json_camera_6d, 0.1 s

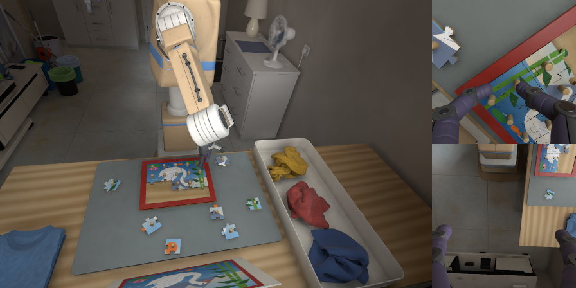R -407 -473 731, -10 73 68, 19 68 -71, 126, tips 0 -74 146, 0 74 147. L -51 86 980, -10 73 68, -37 61 -70, 28, tips 0 23 146, 0 -22 146. Base. Camera 805, 10 -73 -68
{"right": {"position": [-0.407, -0.473, 0.731], "rotation": [0.977, -0.059, 0.205, 0.189, 0.683, -0.706], "gripper": 0.126, "thumb": [0.000, -0.074, 0.146], "index": [0.000, 0.074, 0.147]}, "left": {"position": [-0.051, 0.086, 0.980], "rotation": [0.923, 0.322, -0.212, -0.372, 0.605, -0.703], "gripper": 0.028, "thumb": [0.000, 0.023, 0.146], "index": [0.000, -0.022, 0.146]}, "base": [0.000, 0.000, 0.000]}

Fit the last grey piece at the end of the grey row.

{"right": {"position": [-0.407, -0.473, 0.731], "rotation": [0.977, -0.058, 0.206, 0.189, 0.682, -0.707], "gripper": 0.126, "thumb": [0.000, -0.074, 0.146], "index": [0.000, 0.074, 0.147]}, "left": {"position": [-0.038, 0.079, 0.989], "rotation": [0.849, 0.417, -0.325, -0.520, 0.545, -0.658], "gripper": 0.029, "thumb": [0.000, 0.023, 0.146], "index": [0.000, -0.023, 0.147]}, "base": [0.000, 0.000, 0.000]}
